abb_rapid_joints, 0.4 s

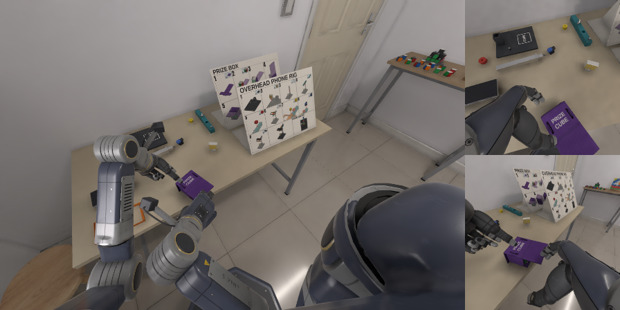R joints 60 -28 -111 112 -71 -93 98, 366 7 90, 46 26 -85, 49 -87 0, 81, tips 15 -1 125, 24 94 126, 7 95 125, -10 40 66, -21 39 60. L joints -4 37 -14 93 17 -108 56, 497 36 100, -27 -50 -82, -85 -28 45, 74, tips 15 -3 124, 23 -91 126, 6 -94 125, -10 -41 66, -21 -39 60. Torso joints 505. Base. Camera 105 -28 603, 61 -24 -75, -36 -93 0
T_ROB_R: MoveAbsJ [59.8,-27.7,-111.4,112.0,-71.3,-92.5,97.5], vmax, fine, tool0;
T_ROB_R: g_MoveTo 80.5;
T_ROB_R: Set_thumb [14.9,-1.1,124.5];
T_ROB_R: Set_index [23.5,94.2,125.5];
T_ROB_R: Set_middle [6.6,94.6,125.5];
T_ROB_R: Set_ring [-9.7,40.1,66.0];
T_ROB_R: Set_little [-21.1,38.9,59.7];
T_ROB_L: MoveAbsJ [-3.7,36.9,-14.1,93.3,16.9,-107.8,55.5], vmax, fine, tool0;
T_ROB_L: g_MoveTo 74.0;
T_ROB_L: Set_thumb [15.1,-3.4,124.4];
T_ROB_L: Set_index [23.3,-90.9,125.6];
T_ROB_L: Set_middle [6.2,-93.9,125.5];
T_ROB_L: Set_ring [-10.2,-40.5,65.9];
T_ROB_L: Set_little [-21.2,-38.5,59.8];
Set_torso [504.9];
Set_base [0.0,0.0,0.0];

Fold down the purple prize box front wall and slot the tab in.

T_ROB_R: g_MoveTo 80.3;
T_ROB_R: Set_thumb [15.0,-1.1,124.6];
T_ROB_R: Set_index [23.6,94.7,125.5];
T_ROB_R: Set_middle [6.6,94.4,125.5];
T_ROB_R: Set_ring [-9.7,40.1,65.1];
T_ROB_R: Set_little [-21.4,39.4,59.4];
T_ROB_L: MoveAbsJ [-3.4,34.2,-14.4,92.9,16.1,-104.8,54.7], vmax, fine, tool0;
T_ROB_L: g_MoveTo 37.8;
T_ROB_L: Set_thumb [14.9,-22.6,124.5];
T_ROB_L: Set_index [23.3,-72.5,125.6];
T_ROB_L: Set_middle [6.2,-74.0,125.3];
T_ROB_L: Set_ring [-10.3,-40.7,65.8];
T_ROB_L: Set_little [-20.7,-38.7,60.4];
Set_base [0.2,0.1,0.0];
